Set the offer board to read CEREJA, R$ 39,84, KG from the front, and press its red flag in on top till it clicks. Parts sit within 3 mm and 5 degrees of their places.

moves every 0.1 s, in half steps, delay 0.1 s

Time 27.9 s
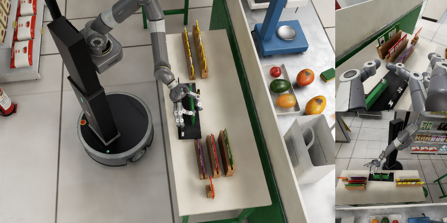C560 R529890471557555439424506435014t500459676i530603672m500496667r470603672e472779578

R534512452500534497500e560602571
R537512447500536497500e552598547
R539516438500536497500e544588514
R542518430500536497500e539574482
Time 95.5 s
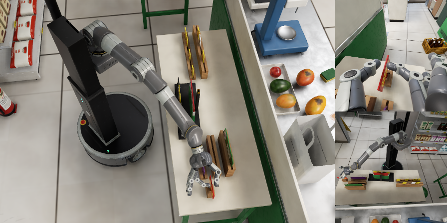C560 R544909379529551419405510472015t500459676i530603672m500498669r470603672e464829499

R501540501500498497500
R504534501
R504524501500500500500
R504516501
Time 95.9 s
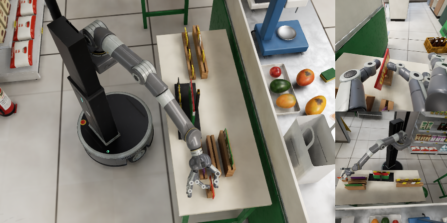C560 R545917379530551419405511471015t500459676i530603672m500498669r470603672e465835499

hold
hold
hold
Rt500511501m500490493
Rt500519496
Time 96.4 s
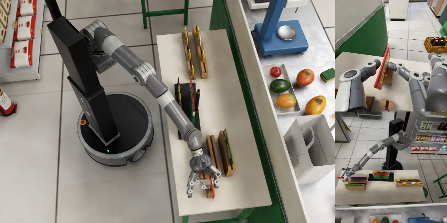C560 R545918379530551419405510471015t500460676i530603672m500498669r470603672e465837499

R500500500t500520496m500490493
Rt500520494m500492493
Rt500520493m500490492
Rt500520493
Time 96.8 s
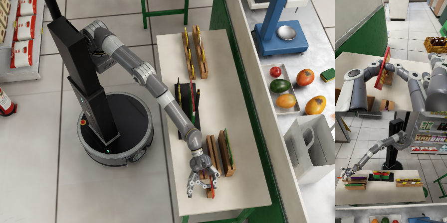C560 R545918379530551419405511471000t500471675i530603672m500493664r470603672e465837499

hold
Rt500518493
Rm500487492
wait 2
R499480501
